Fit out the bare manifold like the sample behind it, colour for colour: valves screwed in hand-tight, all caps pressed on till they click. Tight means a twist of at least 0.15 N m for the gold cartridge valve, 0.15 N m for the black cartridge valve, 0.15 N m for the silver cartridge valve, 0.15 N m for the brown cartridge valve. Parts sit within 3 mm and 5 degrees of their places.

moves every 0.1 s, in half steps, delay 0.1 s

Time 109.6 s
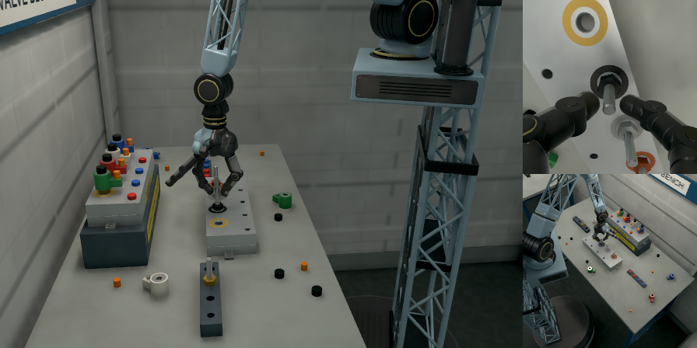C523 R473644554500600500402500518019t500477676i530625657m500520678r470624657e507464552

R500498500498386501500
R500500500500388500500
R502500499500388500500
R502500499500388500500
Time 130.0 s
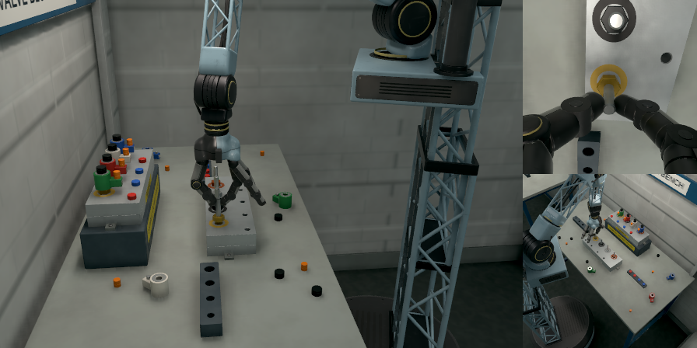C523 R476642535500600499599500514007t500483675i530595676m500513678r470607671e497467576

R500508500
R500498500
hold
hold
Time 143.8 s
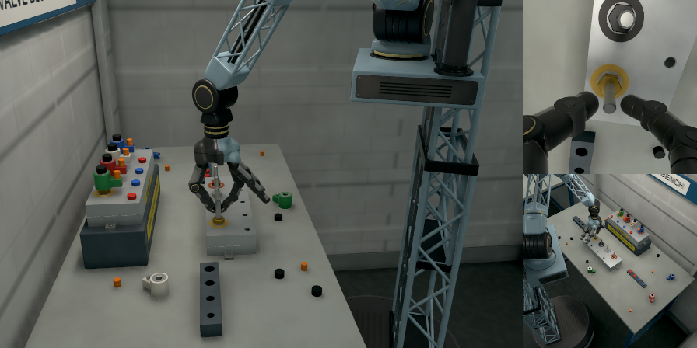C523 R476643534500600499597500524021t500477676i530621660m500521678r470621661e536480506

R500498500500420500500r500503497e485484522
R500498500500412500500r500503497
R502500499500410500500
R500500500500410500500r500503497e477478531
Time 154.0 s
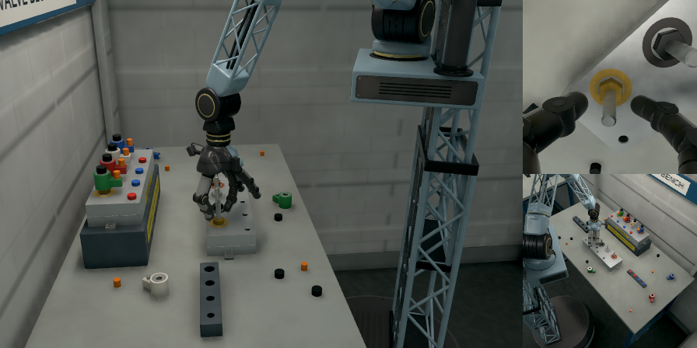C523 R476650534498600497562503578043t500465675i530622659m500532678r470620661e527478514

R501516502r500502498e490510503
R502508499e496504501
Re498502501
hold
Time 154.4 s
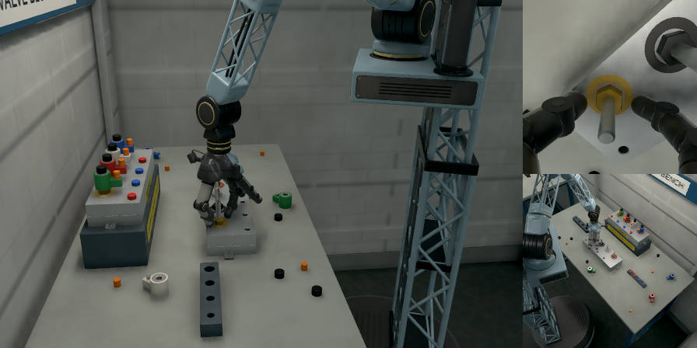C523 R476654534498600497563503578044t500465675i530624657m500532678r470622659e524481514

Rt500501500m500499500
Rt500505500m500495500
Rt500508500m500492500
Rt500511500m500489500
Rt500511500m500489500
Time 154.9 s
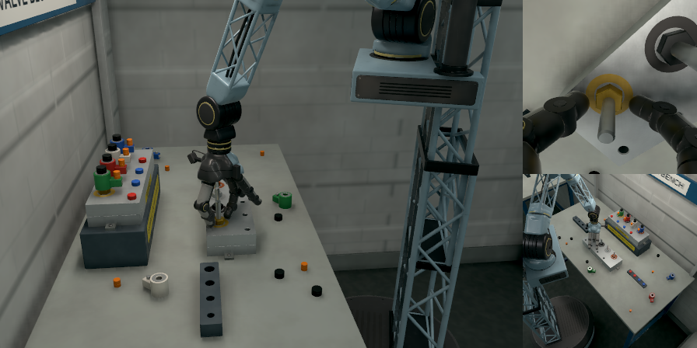C523 R477654534498600497563503578037t500468675i530624657m500528678r470620661e524481514

Rt500501500m500499500
Rt500505498i500497502m500492497r500503497
Rt500512495i500494505m500480491r500500499
Rt500520492i500493506m500469486r500496503
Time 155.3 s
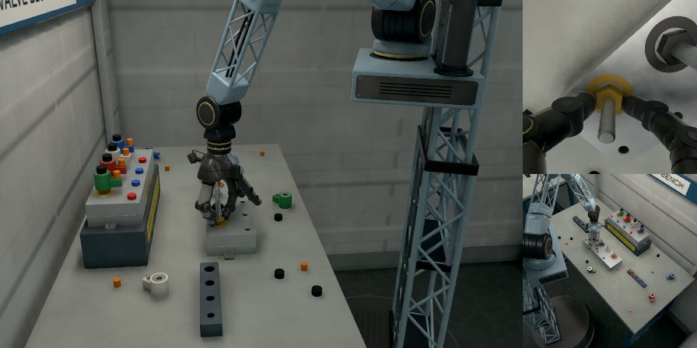C523 R477654534498600497563503578023t500475675i530622659m500521677r470619662e524481514

Ri500492506r500495504
Rt500520492i500492506m500470486r500495503
Ri500492506r500497502
Ri500492505r500498501
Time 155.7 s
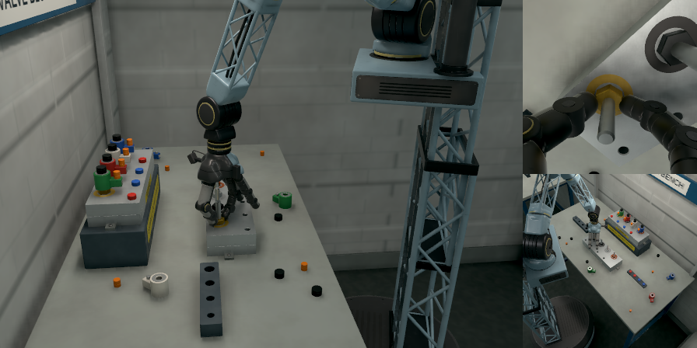C523 R477654534498600497563503578020t500476675i530613666m500520677r470609669e524481514

Ri500492505
Ri500492505r500502499
Ri500492505
Ri500492504
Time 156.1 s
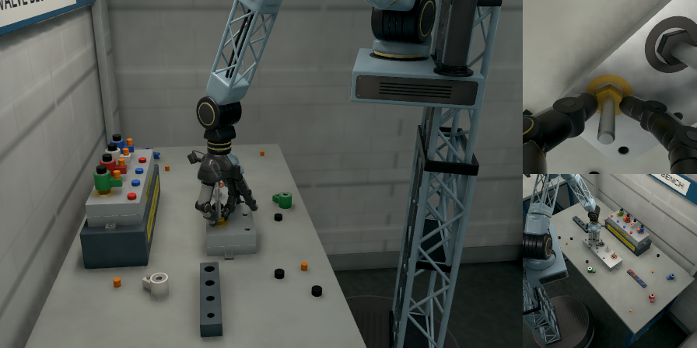C523 R477654534498600497563503578020t500476675i530604672m500520677r470605672e524481514

R500496500
hold
Ri500497501
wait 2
R498496501500506500500
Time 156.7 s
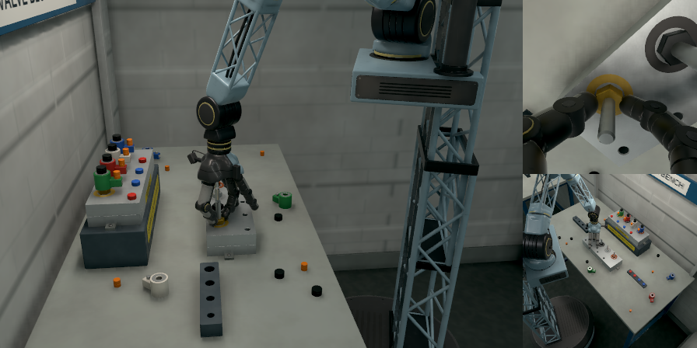C523 R477654534498600497563503578020t500476675i530595676m500520677r470607671e524481514

R498496501500512500500
R498496501501516502500
R498496501501518502500
R498496501500520500500
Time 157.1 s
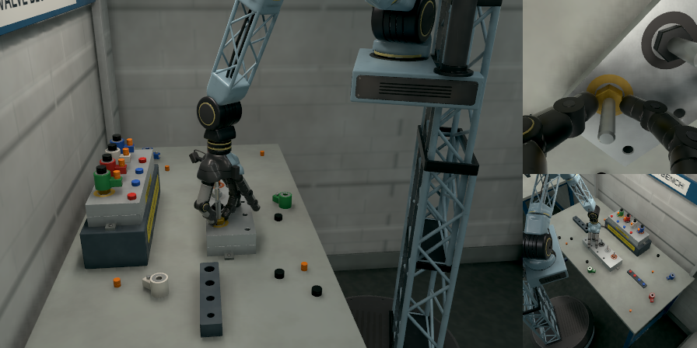C523 R476654534498600497569504572020t500476675i530595676m500520677r470607671e525481514

R500498500500518500500
R500498500500514500500
R500496500500512500500e508502492
R500500500500498500500
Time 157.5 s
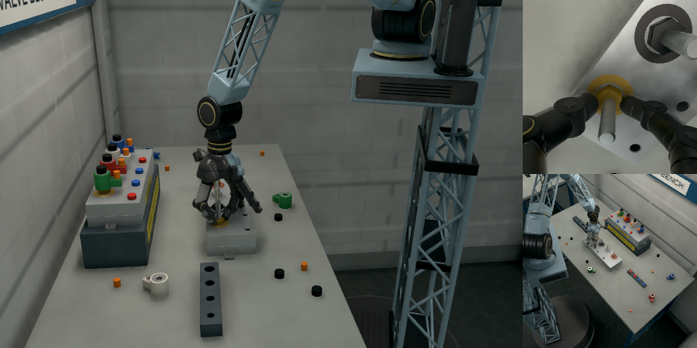C523 R476654534497600498576504564020t500477675i530595676m500520677r470607671e525482513

hold
hold
hold
hold
R501500502t500515494m500475489
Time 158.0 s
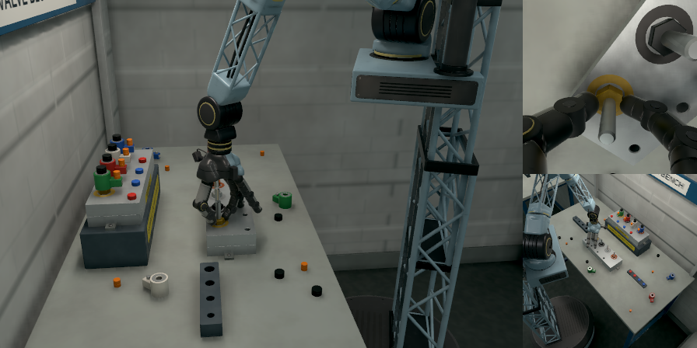C523 R476654534497600498575504566020t500477675i530595676m500520677r470607671e526482512

Rt500506498m500490497r500501500
Rt500499500m500500501
Rm500501500
R501500502t500499500
R501496502m500501499r500499501
R502484499t500498500m500502500r500500501
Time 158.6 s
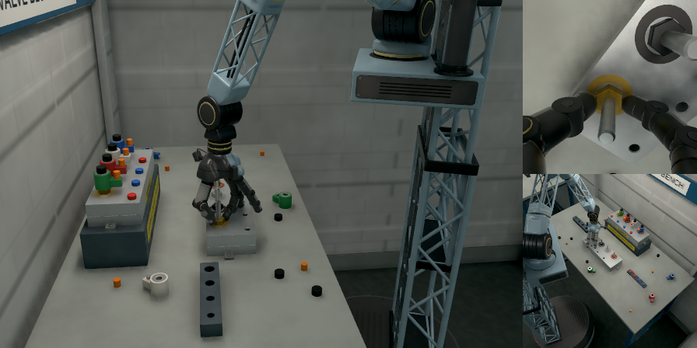C523 R476654534497600498575504566024t500475675i530595676m500522678r470607671e526482513

R501468498t500493500i500508496m500508500r500505497
R499454498t500492500i500516491m500508500r500509493
R498444501t500498500i500517490m500502500r500507495
R497440505500494500500t500497501i500516490m500503501r500512491
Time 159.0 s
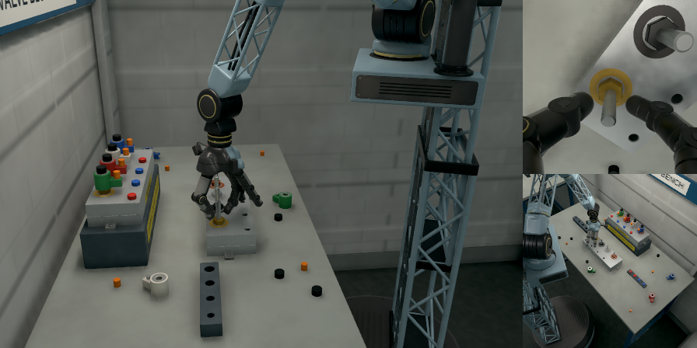C523 R476648534497600497575504566035t500470675i530602673m500528678r470610669e529477513

R493438512500486500500t500495501i500513491m500505501
R482444536501474498500t500491501i500510492m500509500r500506495
R467454562501462498500i500508494m500508500r500505496
R449474590501450498500r500505496e450482561
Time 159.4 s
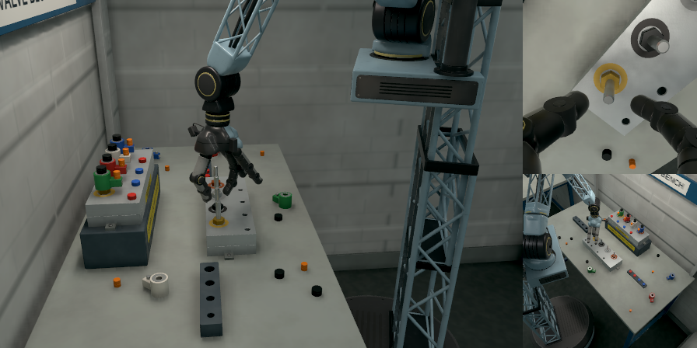C523 R475636537498600498568504573045t500465676i530619661m500533678r470618663e533468517

R440490611502442499500r500505496e429496575
R440504617502438499500r500505495e420504581
R439510615500438500500r500503497e420510587
R440516619500438500500r500503497
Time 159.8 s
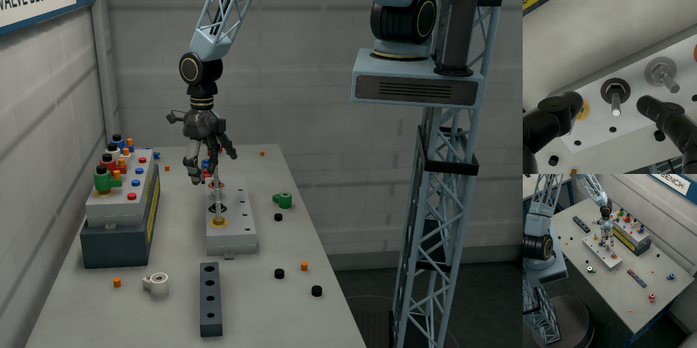C523 R463632558499600498534502594054t500461676i530625657m500538678r470622659e519466532

R441516621502438499500r500503497
R439516622502436499500r500505496
R436516620502436501500
R435518623501436502500r500504497
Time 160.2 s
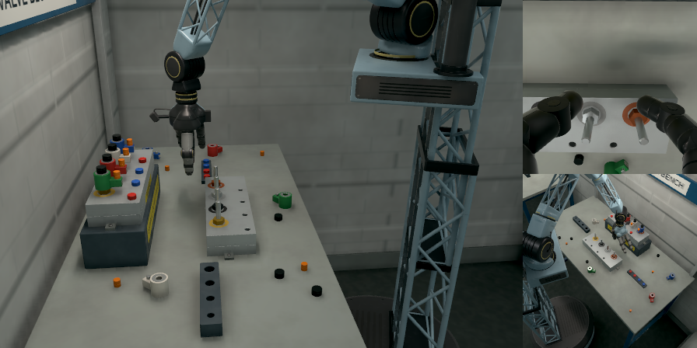C523 R451636583501600499487501599054t500460676i530624657m500538678r470622660e504469552

R437518622501438502500r500501499
R437520624501438502500e452532600
R437520622501436502500e457536598
R437518622502436501500e463536605
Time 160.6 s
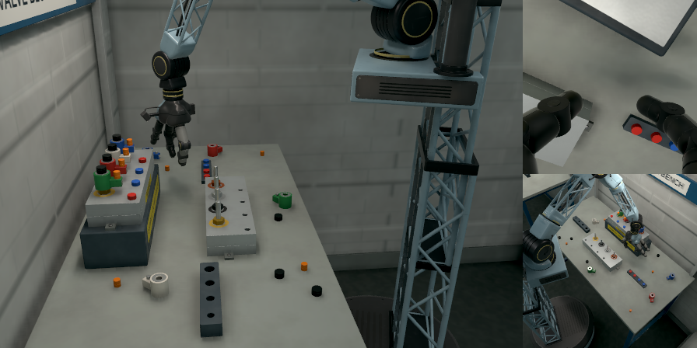C523 R437640609501600500444501583054t500460676i530624657m500538678r470624658e492476574

R435516623501436504500e469536610
R435516622501438504500e473542608
R433518621501438504500e477548609
R433518623501436504500e482552612
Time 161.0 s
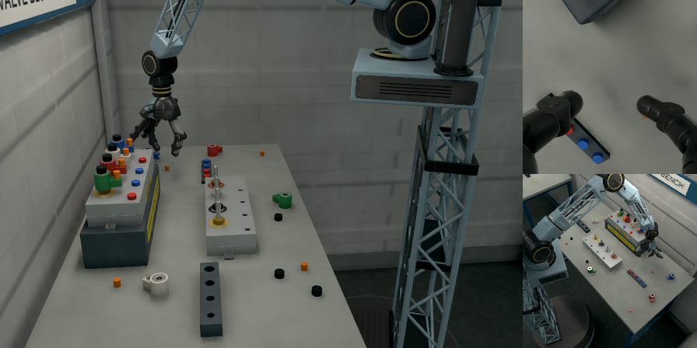C523 R423644635500600501412499548054t500460676i530624657m500538678r470623659e485484596

R434514625501436504500e486556613
R437514624499436504500e492562612
R438516620499438504500e498568610
R441518615499440504500e500578603
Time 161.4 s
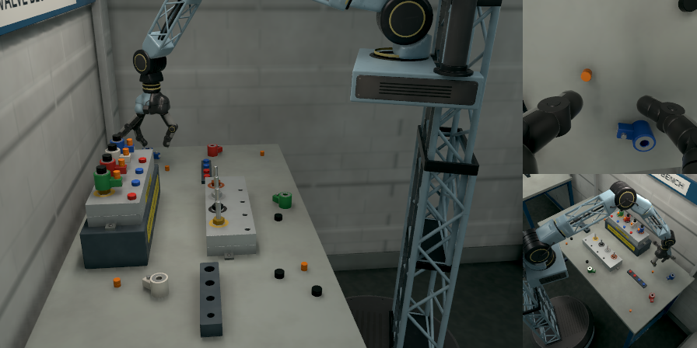C523 R410647661499600500400499502054t500460676i530624657m500538678r470623659e482497619

R444518610499442504500
R454522593501452504500
R462524570501464504500
R475528538501476502500
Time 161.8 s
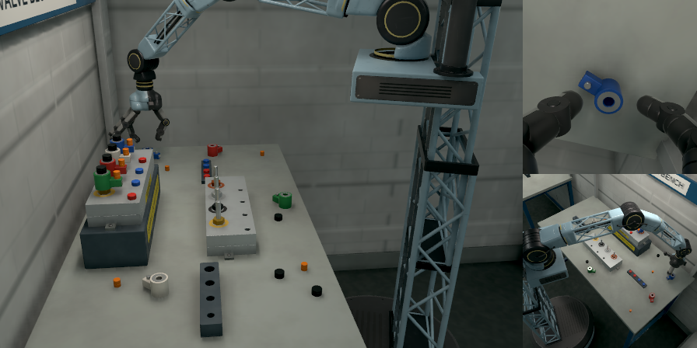C523 R398651684498600499408497461054t500460676i530624657m500538678r470623659e482515639

R488528516501488502500
R497520505501496502500
R500508500
hold
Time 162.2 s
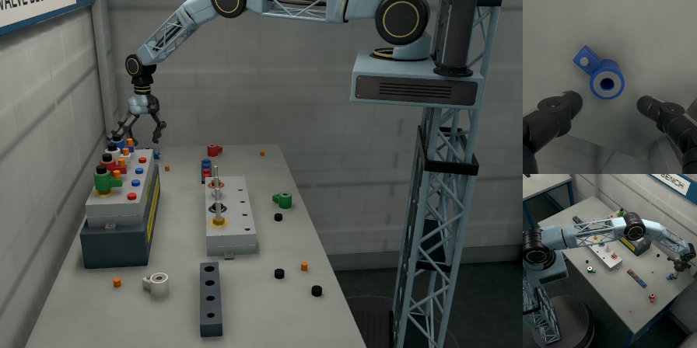C523 R395657690497600498413497451054t500460676i530624657m500538678r470623659e483525644

hold
hold
hold
hold
hold
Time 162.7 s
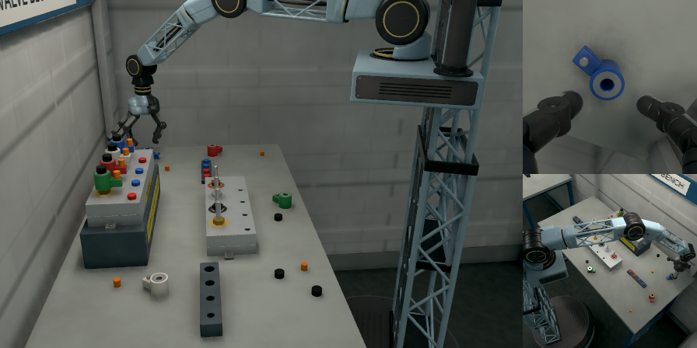C523 R395657690497600498413496451054t500460676i530624657m500538678r470623659e483525644

hold
R503502495500496500500
R504506491500492500500
R505510488500492500500
R508514490498492501500
R507520494
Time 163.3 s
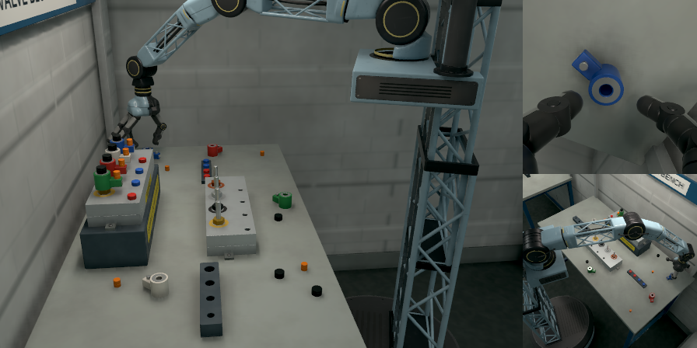C523 R395658688497600498415496447054t500460676i530624657m500538678r470623659e483525644

R505526497500496500500
R501528498
R499524498t500502500m500498500
R500516500t500506500m500494500
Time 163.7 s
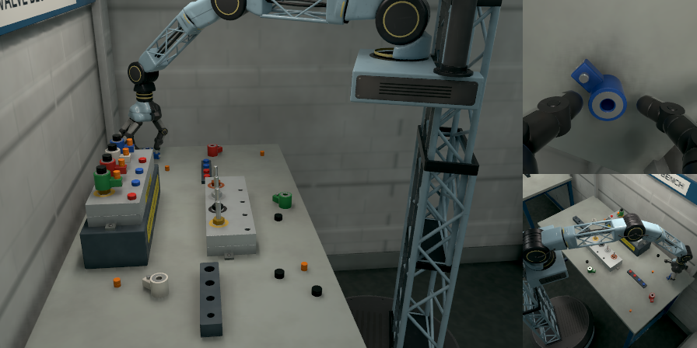C523 R396663687497600498417496444054t500460676i530624657m500538678r470623659e482528644

R500512500t500509500m500491500
Rt500511500m500489500
R500502500t500502499m500497499
Rt500506498i500498502m500490497r500499501
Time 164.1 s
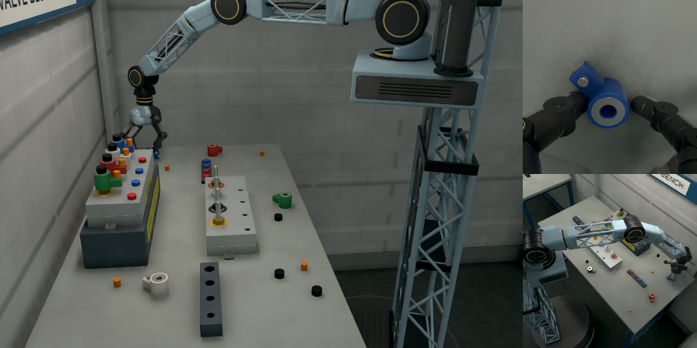C523 R396666687497600498417496444040t500467676i530624657m500530678r470623659e482530644

Rt500512495i500494505m500480492r500495504
Rt500513496i500492507m500479493r500491507
Rt500516496i500492506m500478493r500491507
Ri500492506r500492506
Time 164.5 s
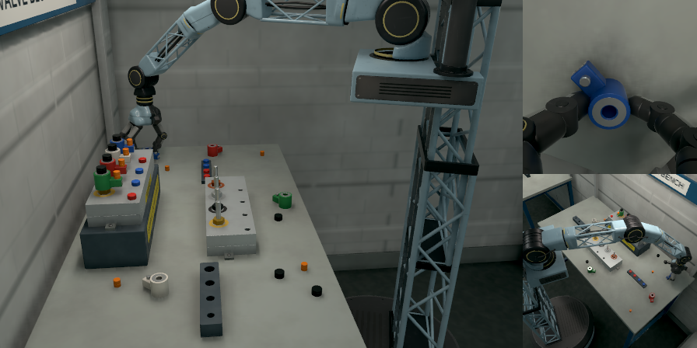C523 R396666687497600498417496444034t500469675i530620661m500527677r470618663e482530644

Rt500510498i500492506m500487497r500492505
Rt500509498i500492505r500492505
R500498500i500492505r500492505
Rr500492505
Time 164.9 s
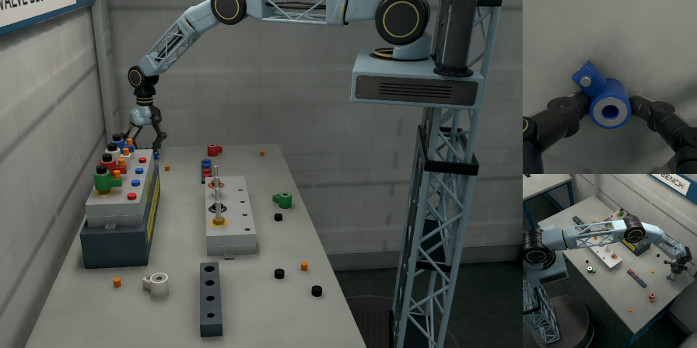C523 R396666687497600498417496444035t500470675i530610668m500528678r470608670e482530644

R500498500i500493504r500493504
hold
hold
R500484500i500496502r500498501
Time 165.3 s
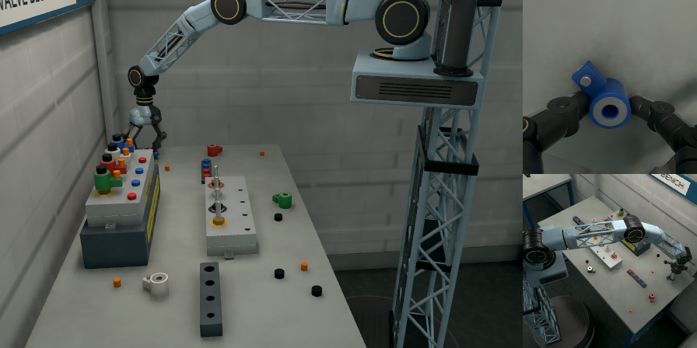C523 R396666687497600498417496444035t500470676i530602673m500528678r470600674e482530644

R503470497
R517460479500498500500t500510497m500484495
R532460458500496500500t500509498i500498501m500486496r500499500
R547460436500494500500t500511497m500483495
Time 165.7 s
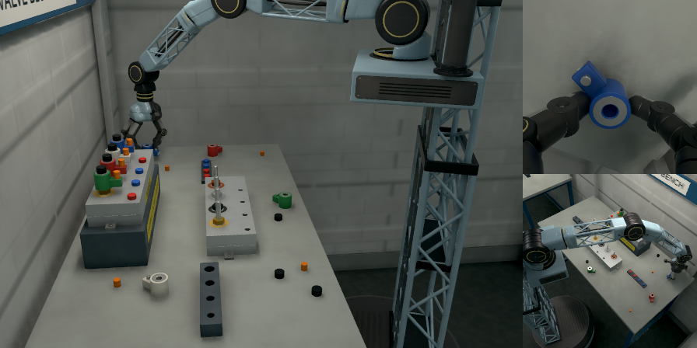C523 R398661686497600498417496444035t500470676i530599675m500528678r470598675e483523643

R563464424500492500500t500515495m500478492r500499500
R574466410499490498500t500517494i500499500m500475490r500497501e510396452
R578462403499490498500t500519493i500499500m500472489
R581462398499492498500t500521492i500499500m500469487
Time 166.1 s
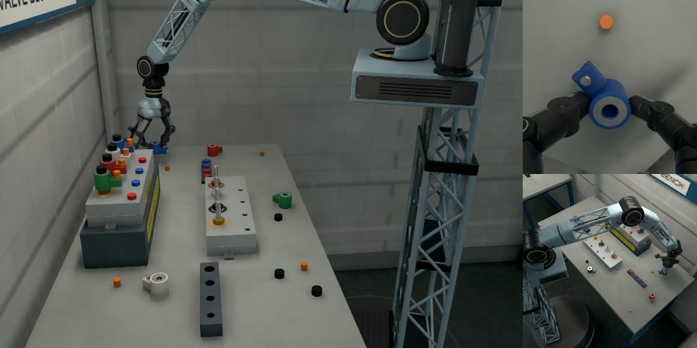C523 R410654670496600498421495439034t500470675i530597676m500527677r470597676e484501636

R585462397499492498500t500521493i500498501
R582462396499490498500t500520493
R580462394499490498500
R580464394499490496500
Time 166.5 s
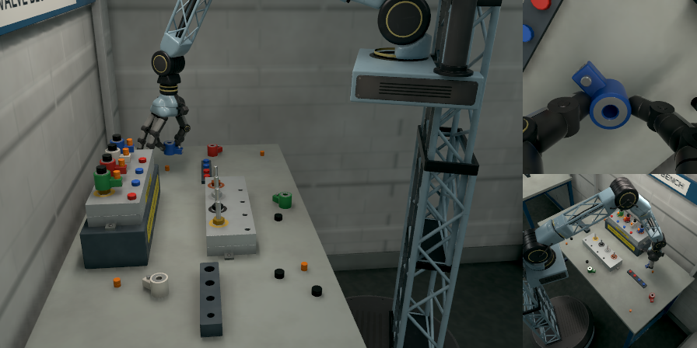C523 R427646649495600498425495434033t500471675i530595676m500527677r470595676e490481625

R581464398499490496500
R579464401499490498500e530438440
R577464401499492498500
R579464401499492498500
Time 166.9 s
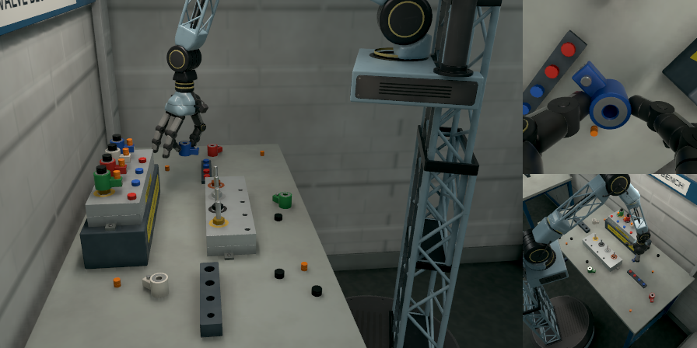C523 R444638627496600497430495429033t500471675i530595677m500527677r470595676e496466614

R581466400499490498500
R577470407499490498500
R567474416499492498500
R554484430499494498500
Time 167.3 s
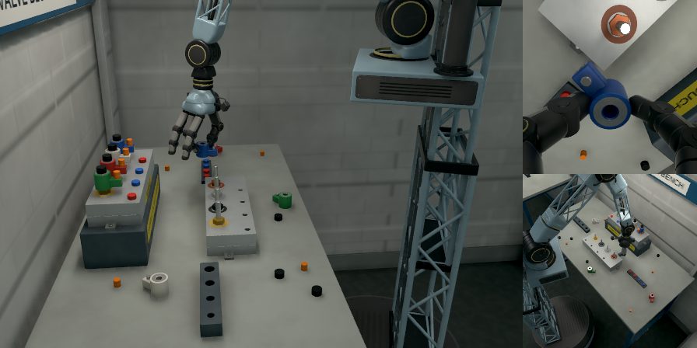C523 R460632606496600497435495424033t500471675i530595677m500527677r470595676e504454602

R541496444499496498500
R526508466
R511518487499498498500
R503516497
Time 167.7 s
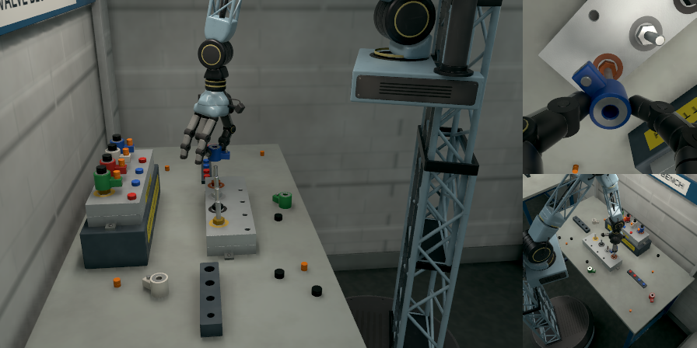C523 R469630594496600497437496423033t500471675i530595677m500527677r470595676e507451594

hold
hold
R500498500
R498504501500490500500
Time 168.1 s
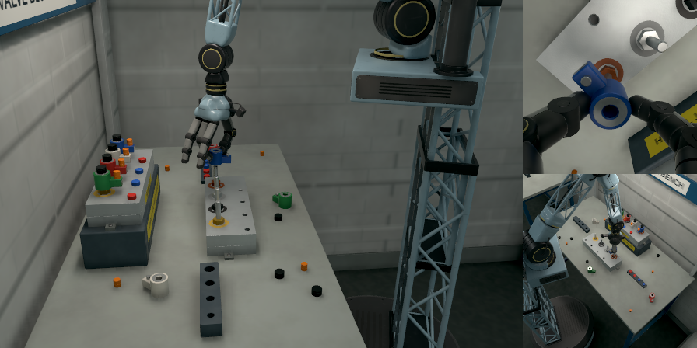C523 R470632594497600497437496422033t500471675i530595677m500527677r470595676e505452595

R498508499500478500500
R499510498500482500500
R500510500500492500500
R501512502
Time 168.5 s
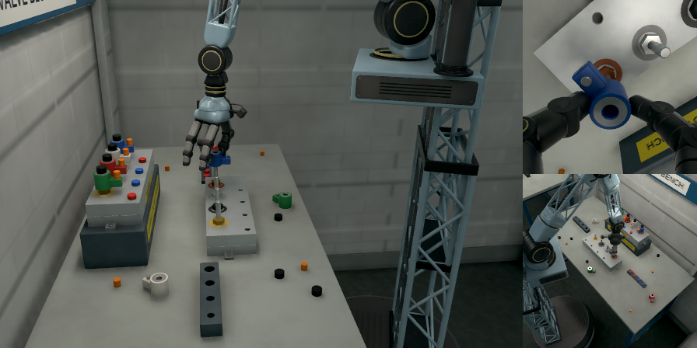C523 R469634593497600497446496416033t500471675i530595677m500527677r470595676e504454596

R501512502
R501510502
R500512500
R500512500
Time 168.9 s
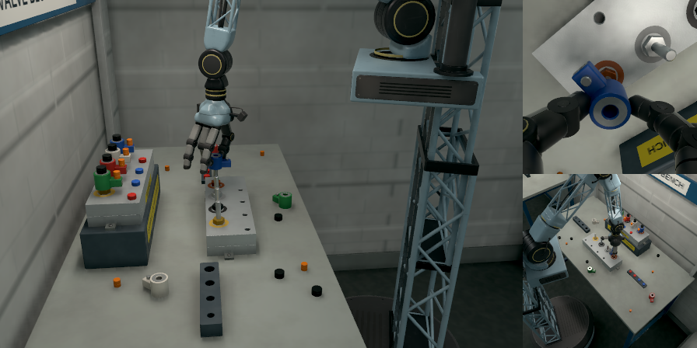C523 R470637594497600497446496416033t500471675i530595677m500527677r470595676e502456596

R500510500
R500510500
R499510498
R499510498
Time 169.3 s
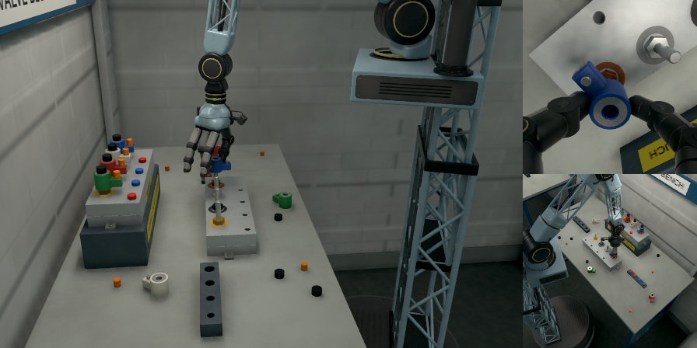C523 R470639594498600497446496416033t500471675i530595677m500527677r470595676e501458597

R499510498
R499512498
R501512498
R501512498
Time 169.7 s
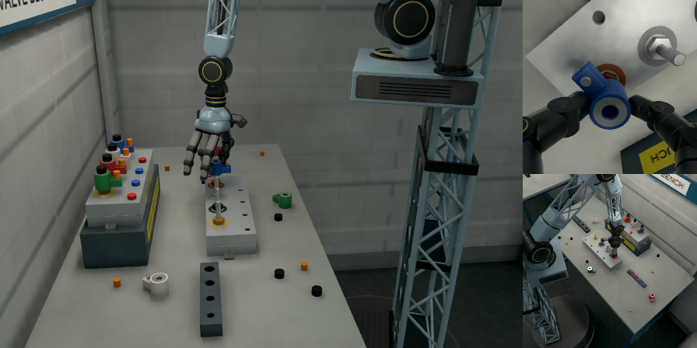C523 R469641594498600497446496416033t500470675i530595677m500527677r470595676e499460597

R501512498
R501512498
R501512498
R501512498
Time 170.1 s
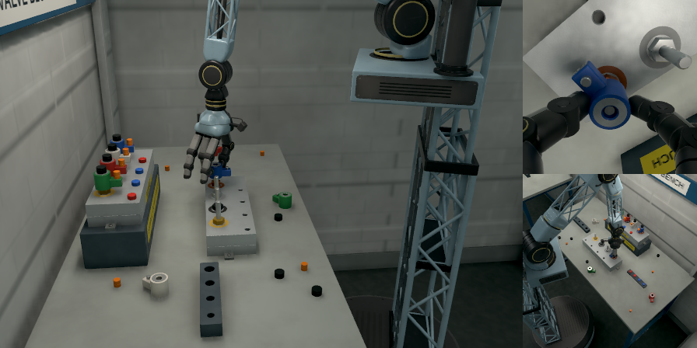C523 R469644594497600497446496416033t500470675i530595677m500527677r470595676e498462597

R501512498
R501512498
R501512498
R501510498
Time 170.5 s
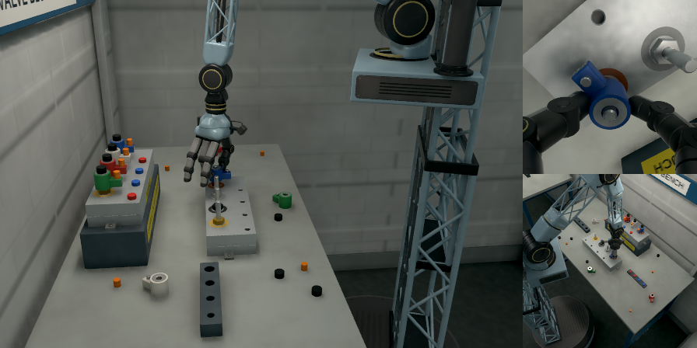C523 R469647594497600497446496416033t500470675i530595677m500527677r470595676e496464598

R501506498
hold
hold
R501508498t500510497m500484495
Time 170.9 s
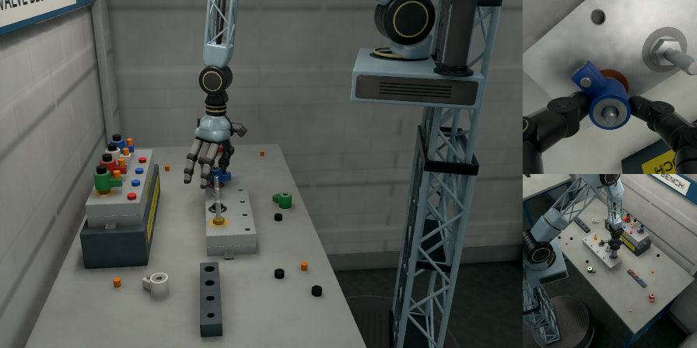C523 R469648594497600497446496416033t500470675i530595677m500527677r470595676e495465598

R502508499t500500501m500499500
Rt500499500m500501500
hold
Rt500500499
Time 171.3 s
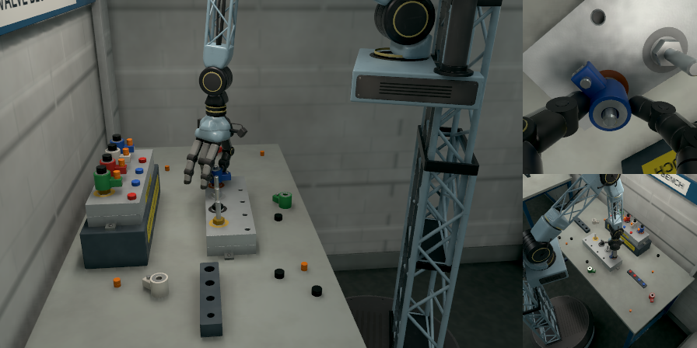C523 R469648594497600497446496416037t500468676i530595677m500529677r470595676e495466598

R502500501t500499500m500501500
Rt500495500i500502499m500505500r500502499
R502496501t500493500i500516491m500507500r500515492
R502482499i500519489m500507500r500520489
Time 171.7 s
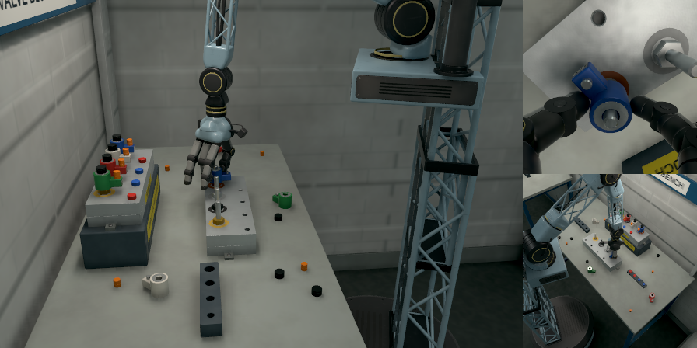C523 R470648594497600497446496416042t500466675i530595676m500532678r470596676e495466598

R499464496t500498500i500519488m500502500r500520488
R497446490t500497500i500515489m500503500r500516489
R494438479i500512491r500511491
R488440454500496500500e539456452
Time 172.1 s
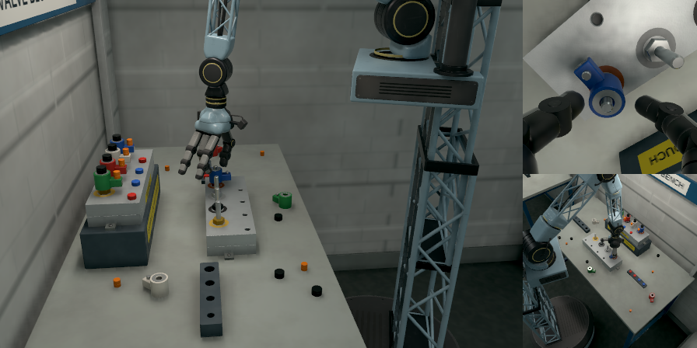C523 R469640592497600497446496416052t500462675i530618663m500536678r470619662e499460597

R483450428499492498500i500505496e532468434
R478470402499486498500r500502498e522486420
R474486387500480500500
R471500375500478500500
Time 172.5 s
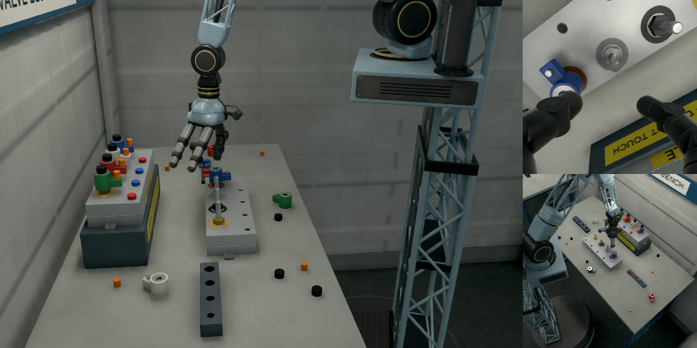C523 R466631576498600496453496412054t500460675i530624657m500538678r470624657e506453585

R467506368500476500500
R466516364500476500500
R466522362500476500500
R470526361500476500500
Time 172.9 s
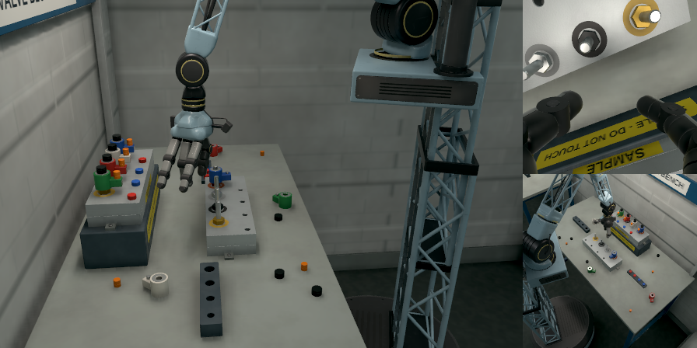C523 R459633548499600496469496405054t500460675i530625657m500538678r470624657e507458566

R469528359499476502500e500550413
R470530361499476502500
R468532362499474502500
R466532362498474501500
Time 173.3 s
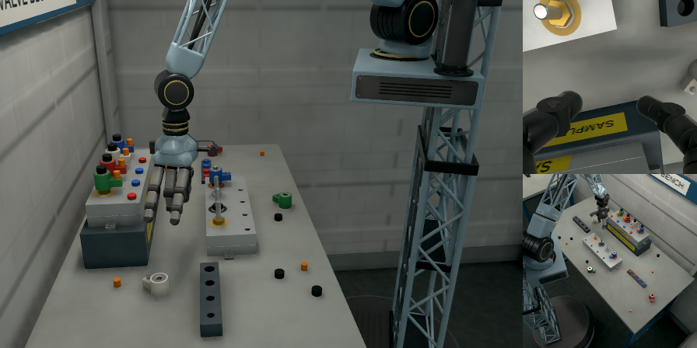C523 R452639519500600496486496401054t500460675i530625657m500538678r470624657e506469548

R464530365498476501500
R468532370499478502500e501574434
R472536379499480502500
R481542404499484502500
